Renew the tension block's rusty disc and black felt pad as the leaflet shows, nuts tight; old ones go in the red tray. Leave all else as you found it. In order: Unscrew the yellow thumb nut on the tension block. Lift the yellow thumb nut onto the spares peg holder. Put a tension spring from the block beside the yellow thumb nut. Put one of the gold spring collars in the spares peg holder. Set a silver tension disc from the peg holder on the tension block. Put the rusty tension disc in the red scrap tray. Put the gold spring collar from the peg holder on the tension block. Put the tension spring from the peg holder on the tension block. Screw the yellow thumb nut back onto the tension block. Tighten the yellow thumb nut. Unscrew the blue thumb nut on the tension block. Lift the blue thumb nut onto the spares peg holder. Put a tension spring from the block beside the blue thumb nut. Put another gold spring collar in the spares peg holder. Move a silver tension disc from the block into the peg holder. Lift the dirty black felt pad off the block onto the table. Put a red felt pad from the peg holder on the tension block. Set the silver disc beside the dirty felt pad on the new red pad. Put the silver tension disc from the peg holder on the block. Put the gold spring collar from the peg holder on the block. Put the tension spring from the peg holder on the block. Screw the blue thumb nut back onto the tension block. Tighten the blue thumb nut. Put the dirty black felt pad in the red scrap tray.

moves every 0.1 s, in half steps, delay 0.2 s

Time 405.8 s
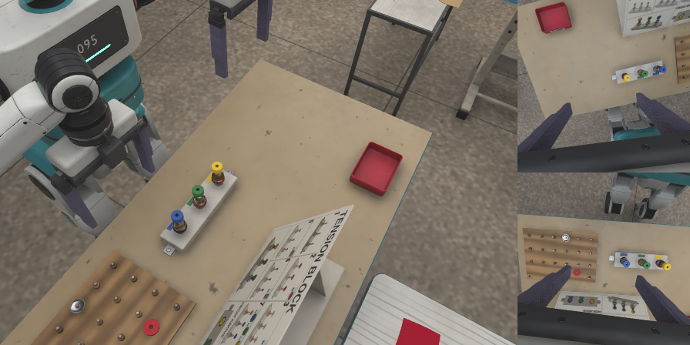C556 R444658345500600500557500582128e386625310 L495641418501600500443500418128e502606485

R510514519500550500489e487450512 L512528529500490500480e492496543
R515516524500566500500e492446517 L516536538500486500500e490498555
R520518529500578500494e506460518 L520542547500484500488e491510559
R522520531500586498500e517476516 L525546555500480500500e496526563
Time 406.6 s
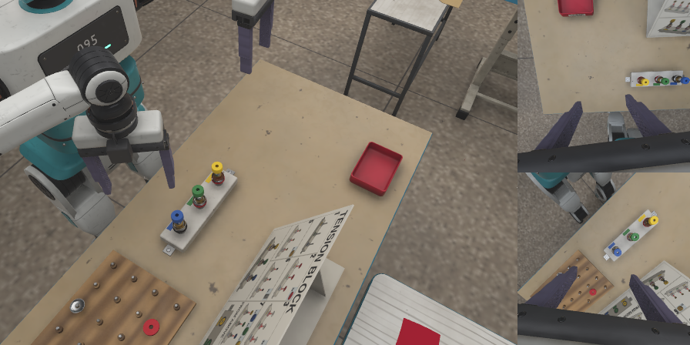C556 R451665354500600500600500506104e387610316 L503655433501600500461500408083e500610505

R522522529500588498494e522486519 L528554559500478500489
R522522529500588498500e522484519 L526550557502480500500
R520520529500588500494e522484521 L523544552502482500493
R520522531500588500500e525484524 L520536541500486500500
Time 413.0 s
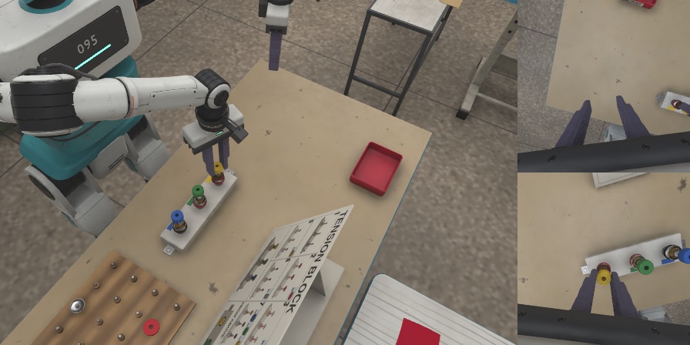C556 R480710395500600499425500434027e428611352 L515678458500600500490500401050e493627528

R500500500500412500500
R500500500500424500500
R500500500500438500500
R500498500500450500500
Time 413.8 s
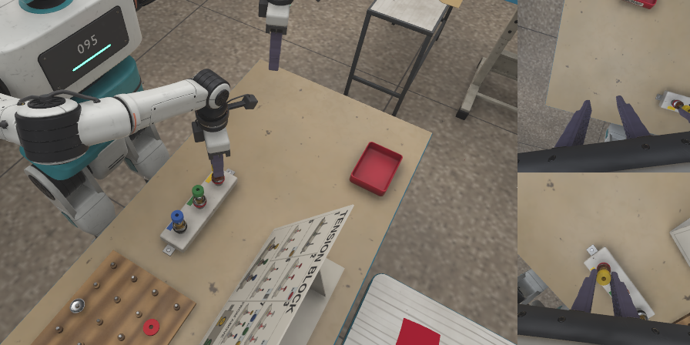C556 R481710395500600500528500404027e429618347 L515678458500600500490500401050e493627528

hold
R500498498500486500500
R500498498500468500500
R500498498500448500500
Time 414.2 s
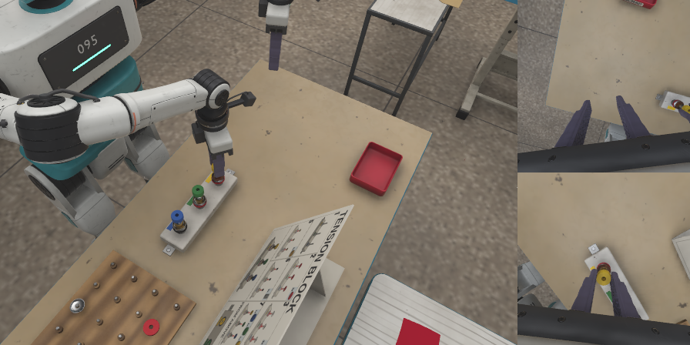C556 R481710395500600500535500406027e429618347 L515678458500600500490500401050e493627528

R500498498500430500500
R500498498500414500500
R500500498500402500500
R500498498500398500500
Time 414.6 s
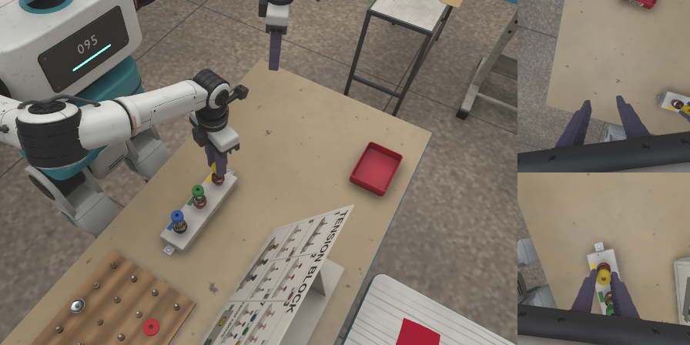C556 R481710395500600500567500426027e429620346 L515678458500600500490500401050e493627528

R500498498500398500500
R500498498500398500500e501510496
R500498498500396500500e500508498
R500498498500396500500e501510496
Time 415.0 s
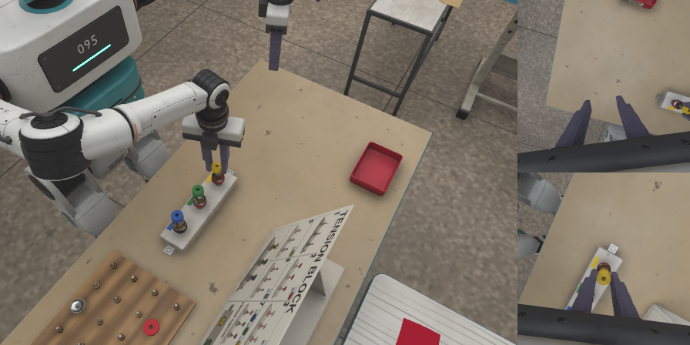C556 R481710396500600500600500493027e429624344 L515678458500600500490500401050e493627528

R500498498500398500500
R500498498500398500500
R500498500500398500500
R500498500500398500500
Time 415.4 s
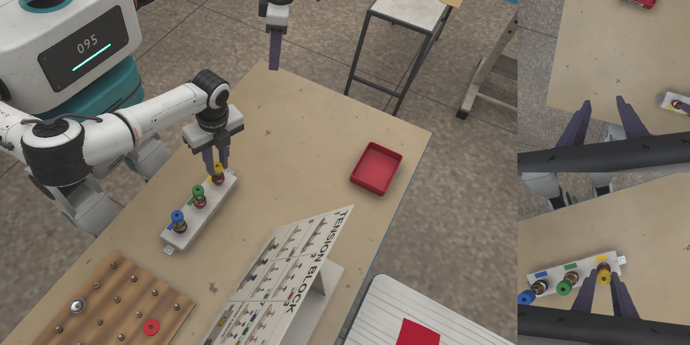C556 R481710396500600500575500566027e429627343 L515678458500600500490500401050e493627528

R500498500500400500500
R500498500500408500500
R500498498500420500500
R500498500500440500500
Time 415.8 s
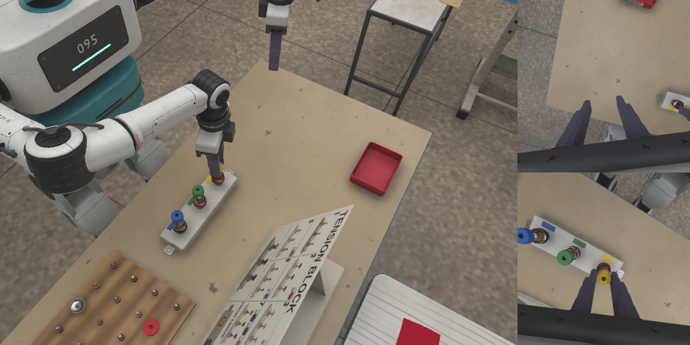C556 R480710396500600500508500600027e429630342 L515678458500600500490500401050e493627528

R502500500500460500500
R502500500500478500500
hold
hold
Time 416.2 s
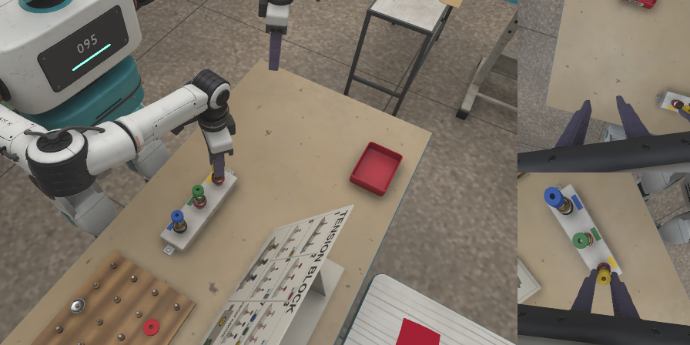C556 R480710396500600500462500592027e429631342 L514678458500600500490500401050e493627528

R500500500500500500514
R500500500500500500510
hold
hold
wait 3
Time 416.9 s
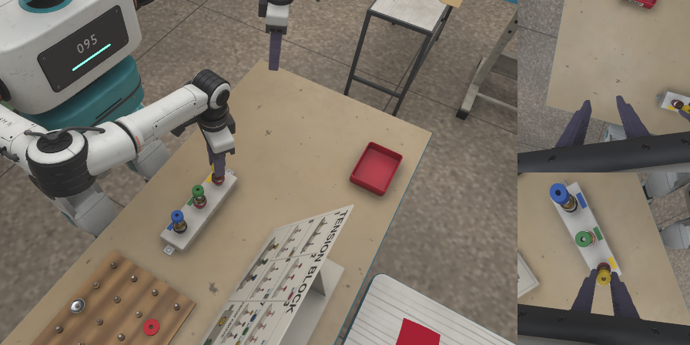C556 R480710396500600500458500591027e429631342 L514678458500600500490500401050e493627528

R500500500
R500500500500504500500
R500500500500516500500
R500500500500530500500e500490502
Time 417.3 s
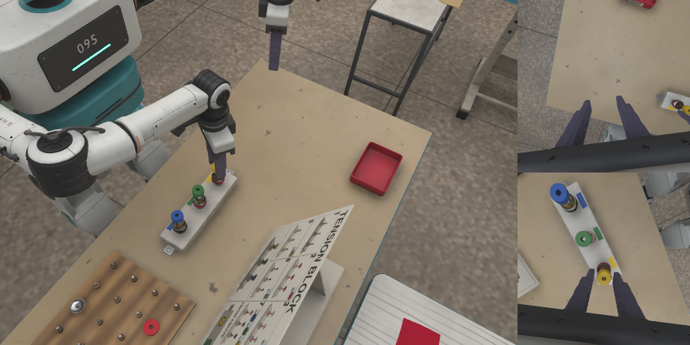C556 R480710396500600500459500591037e429631342 L514678458500600500490500401050e493627528

R500500500500550500500
R500500502500570500500
R500500500500586500500
R500500500500594500500
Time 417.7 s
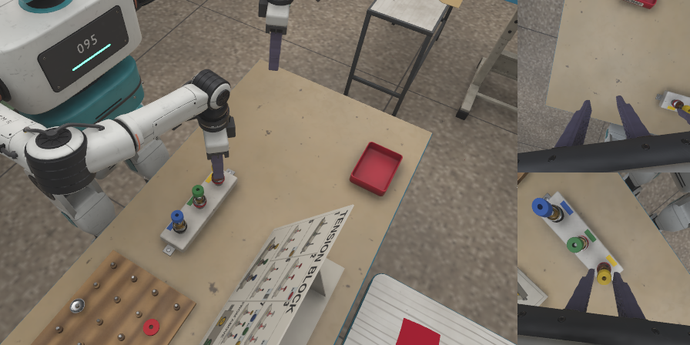C556 R480710396500600500488500599037e429630342 L514678458500600500490500401050e493627528

R500500500500598500500
R500500500500600500500
R500500500500602500500e501482506
R500498502500602500500
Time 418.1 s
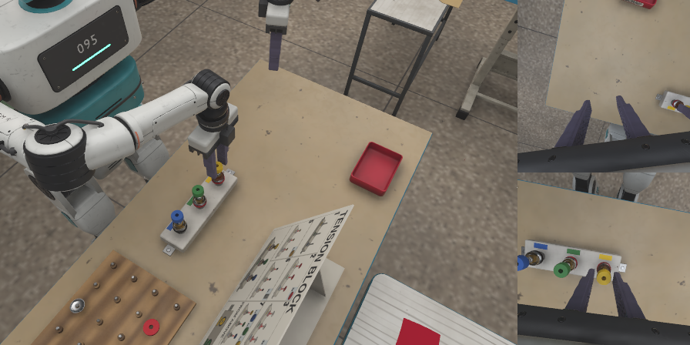C556 R481710396500600500556500583037e429628343 L514678458500600500490500401050e493627528

R500498502500600500500
R498500500500600500500
R500500500500600500500
R500500500500600500500
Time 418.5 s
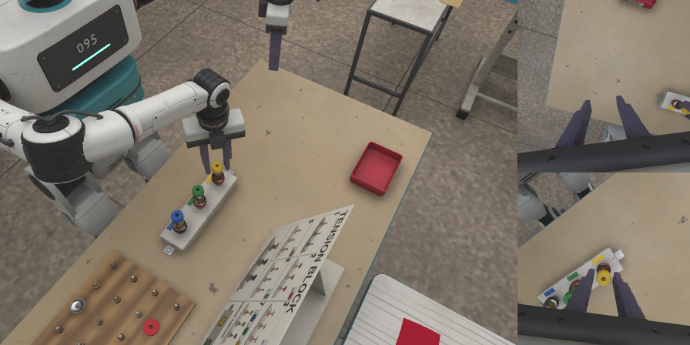C556 R481710396500600500598500520037e429625344 L514678458501600500490500401050e493627528

R500500500500600500500e498480508
R500498498500600500500
R500498498500600500500
R500500500500600498500
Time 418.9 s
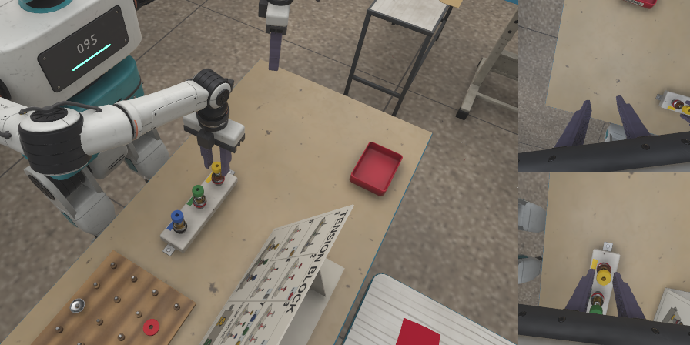C556 R481710395500600500584500446037e429622345 L514678458500600500490500401050e493627528

R500502500500602500500
R500500500500602500500
R500500500500600500500
R500500502500600500500e499474516
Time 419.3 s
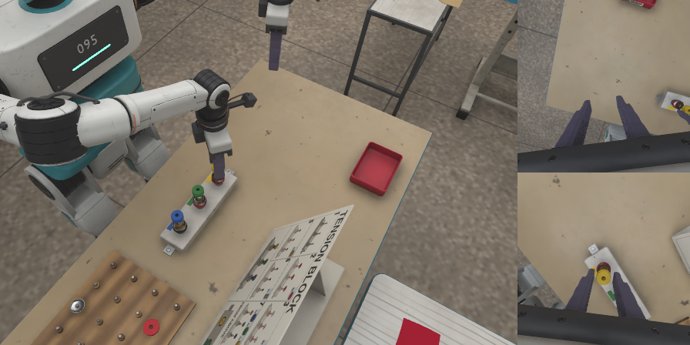C556 R481710395500600500522500403037e429619347 L514678458501600500490500401050e493627528

R500500500500600500500
R500498500500600500500
R500500500500600500500
R500500498498600500500
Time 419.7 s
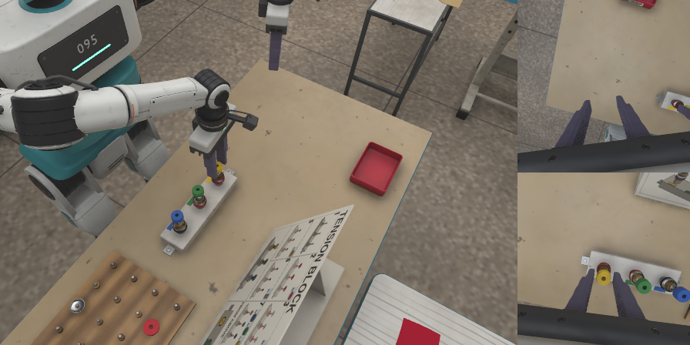C556 R480710395500600500448500414037e428614350 L514678458501600500490500401050e493627528

R500500500500600500500
R500500500500600500500
R498500500500600500500
R500498500500598500500
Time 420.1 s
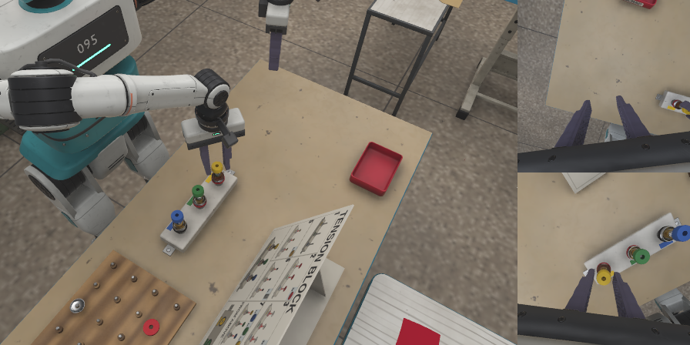C556 R480710395500600500403500474037e428609353 L514678458500600500490500401050e493627528

R500498500500590500500
R500500500500578500500
R500502502500558500500
R500500500500540500500
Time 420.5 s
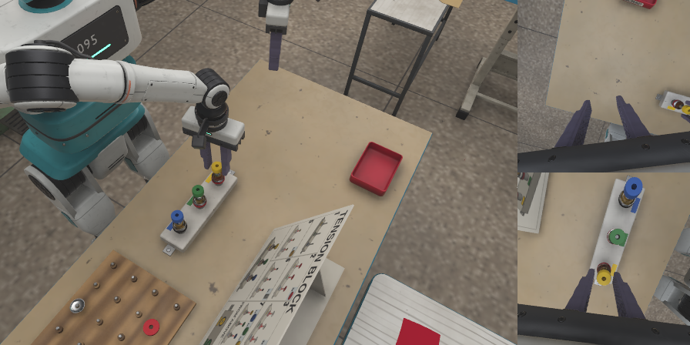C556 R480710396500600500410500544037e428604358 L514678458500600500490500401050e493627528

R500500500500520500500
R500500500500506500500
hold
R500500500500500500478
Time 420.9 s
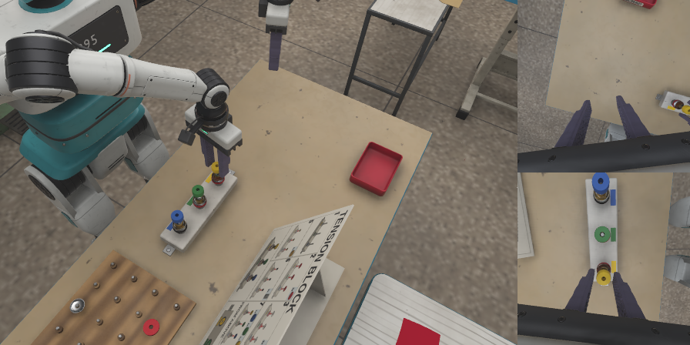C556 R480710396500600500424500565037e427602361 L514678458500600500490500401050e493627528

hold
hold
hold
hold
hold
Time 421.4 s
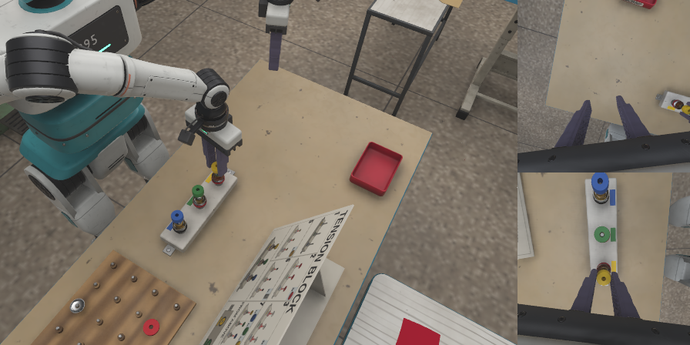C556 R480710396500600500424500565027e427602361 L515678458500600500490500401050e493627528

R500500500500496500500
R500500500500484500500
R500500500500468500500
R500498500500448500500
R500498500500430500500
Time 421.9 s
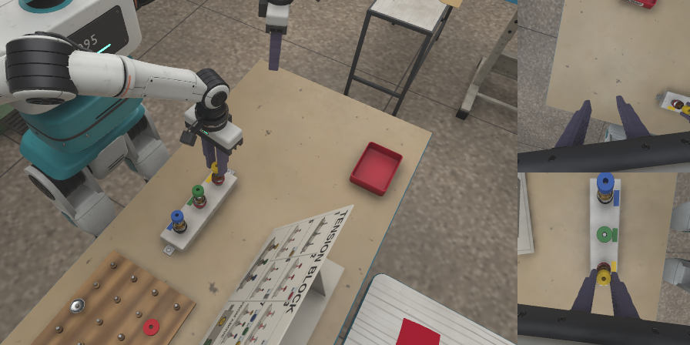C556 R480710396500600500419500558026e427602361 L515678458500600500490500401050e493627528

R500498500500412502500
R500498500500402502500
R500498500500398500500
R500498500500396500500
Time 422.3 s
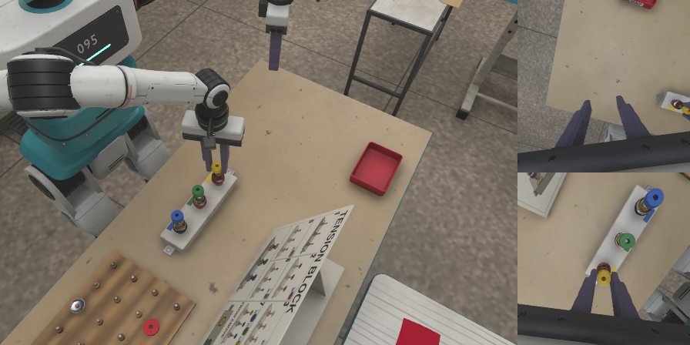C556 R480710395500600499400500504026e428606357 L515678458500600500490500401050e493627528

R500498500500396502500
R500498500500398502500e501518486
R500498500500398500500
R500498500500396500500
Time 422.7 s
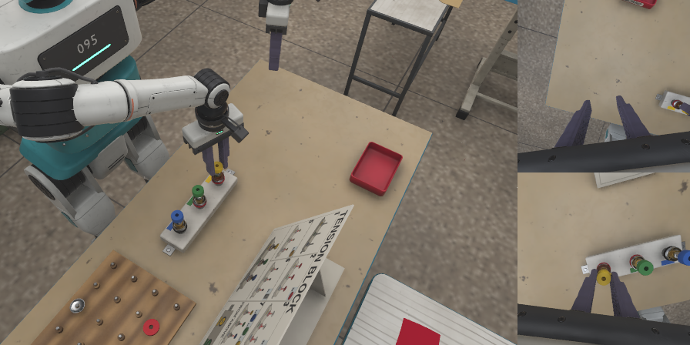C556 R480710395500600500427500432026e428611351 L515678458500600500490500401050e493627528

R500498500500396502500
R500498500500396500500
R500498500500396500500
R500498500500396500500
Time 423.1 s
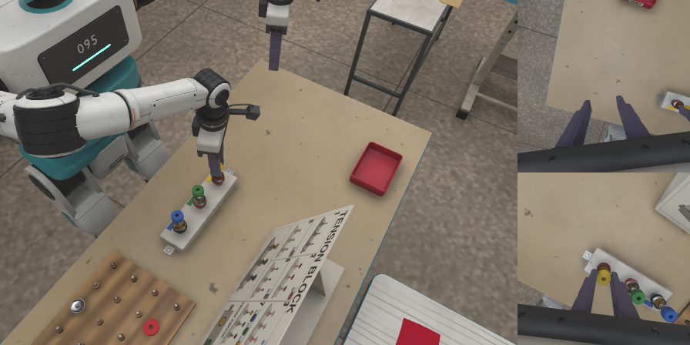C556 R481710395500600500497500400026e429616348 L515678458500600500490500401050e493627528

R500498498500396500500
R500498498500396500500
R500498498500398500500e501510496
R500496498500398500500
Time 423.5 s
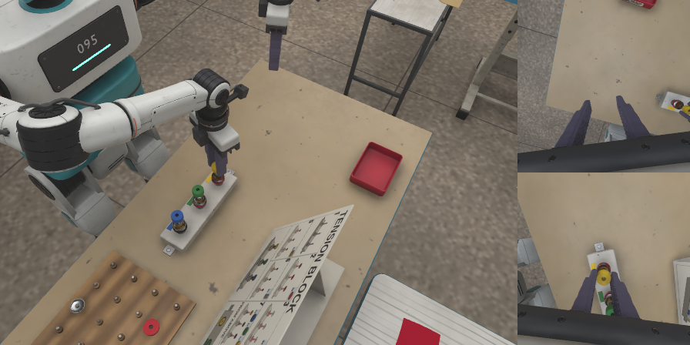C556 R481710395500600500569500428026e429621346 L515678458500600500490500401050e493627528

R500498498500396500500
R500498498500396500500
R500496498500396500500
R502496498500396500500
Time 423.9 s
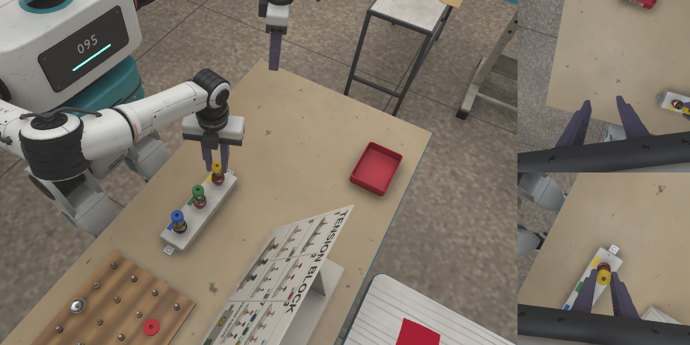C556 R481710396500600500600500499026e429624344 L515678458500600500490500401050e493627528

R500496498500396500500
R500496498500398500500
R500496498500398500500e498502498
R500496498500396500500
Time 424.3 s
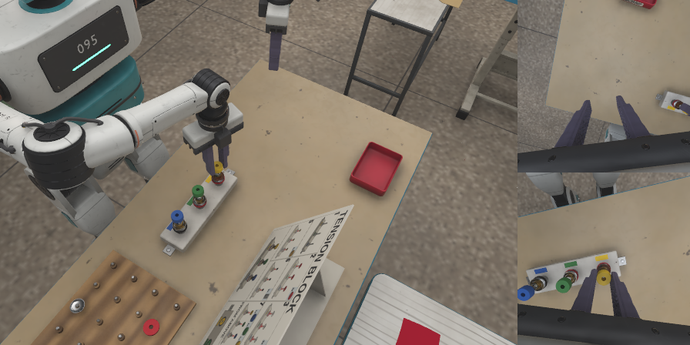C556 R481710396500600500571500570026e429628343 L515678458500600500490500401050e493627528

R500496498500396500500
R500496498500398500500
R500496498500408500500
R500496498500420500500
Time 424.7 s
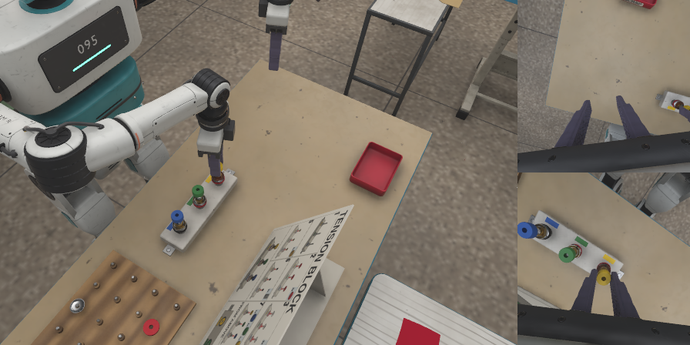C556 R480710396500600500501500600026e429629342 L515678458500600500490500401050e493627528

R500496500500438500500
R500496500500458500500
R500496500500478500500
hold
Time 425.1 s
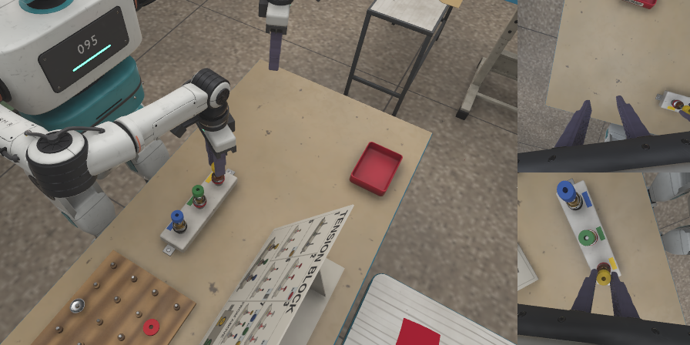C556 R480710396500600500448500586026e429631342 L515678458500600500490500401050e493627528

hold
R500496500500500500515
R500496500500500500511
hold
hold
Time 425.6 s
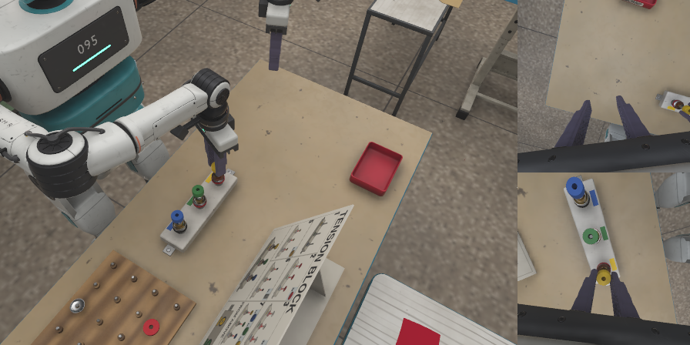C556 R480710396500600500443500582026e429632342 L515678458500600500490500401050e494627528

R500502500500504500500
R500502500500516500500
R498502500500532500500
R500500502500552500500e500490502
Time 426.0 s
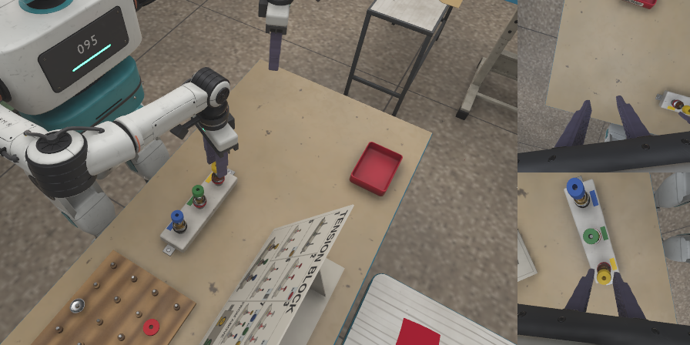C556 R480709396500600500444500583037e429631342 L515678458500600500490500401050e494627528

R500500502500570500500e501488504
R500500500500588500500e500490502
R500500500500598500500e500490502
R500500500500602500500e500490502
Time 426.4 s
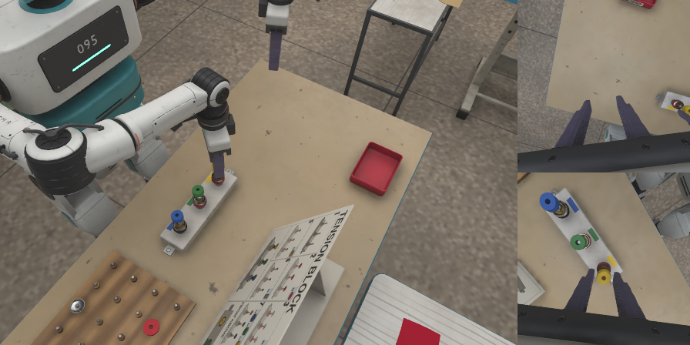C556 R480709396500600500479500598037e429630342 L514678458500600500490500401050e493627528

R500500500500604500500e500490502
R500500500500604500500e498488502
R500500500500604500500e499488504
R500500500500602500500e499488504
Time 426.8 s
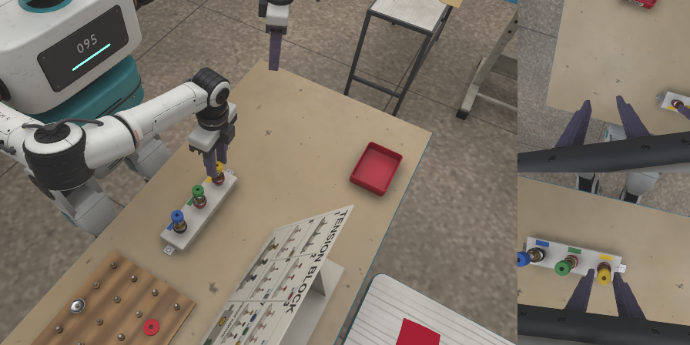C556 R481709396500600500553500585037e429628343 L514678458500600500490500401050e493627528

R500500502500602500500e499486504
R500500500500604500500e499486504
R500500500500604498500e497486503 L500500500
R500500500500604498500e497484503
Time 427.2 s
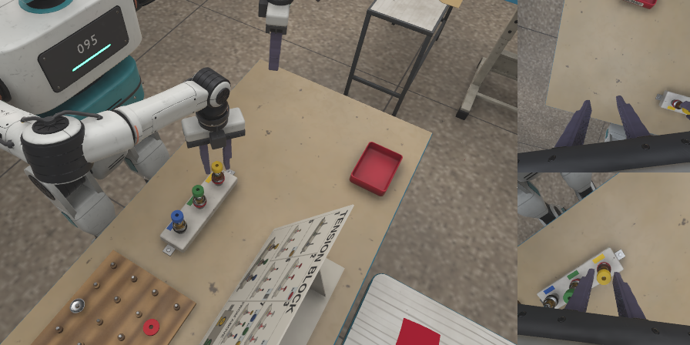C556 R481709396500600500598501522037e429625344 L515678458501600500490500401050e493627528

R500500500500604500500e499484506
R500500502500604500500e501484506
R500500500500602500500e498484508
R500500500500602500500e498482508
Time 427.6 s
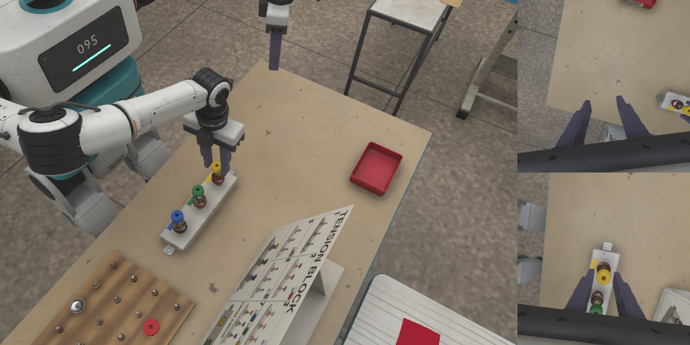C556 R481709395500600500584500446037e429621345 L515678458501600500490500401050e494627528

R500500500500604500500e498482508
R500498500500604498500e498478510
R500502500500604500500e497480512
R502500500500604500500
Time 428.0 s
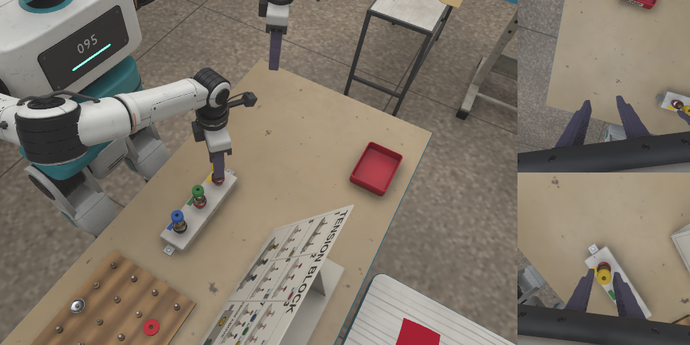C556 R481709395500600500520500402037e429618347 L515678458501600500490500401050e494627528

R500500500500602500500
R500500500500602500500
R500500500500604500500
R500500500500604500500
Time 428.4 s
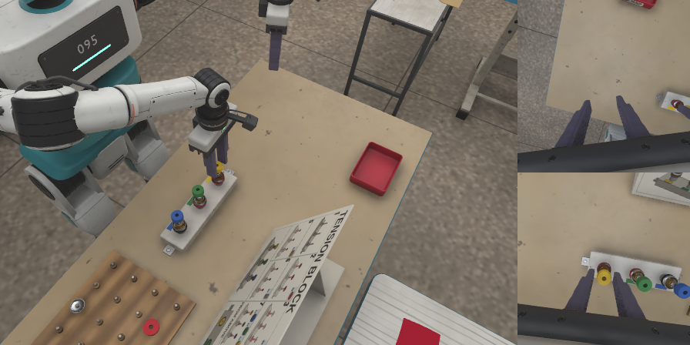C556 R480710395500600500445500417037e428613350 L515678458500600500490500401050e494627528

R498500500500602500500
R498500500500604500500
R500500500500602500500
R500500500500592500500
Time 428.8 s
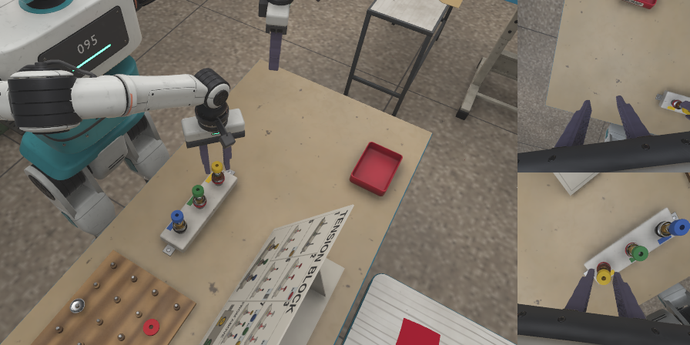C556 R480710395500600500402500481037e428608354 L515678458500600500490500401050e494627528

R500500498500580500500
R500500498500560502500
R500500500500540500500
R500498500500522500500
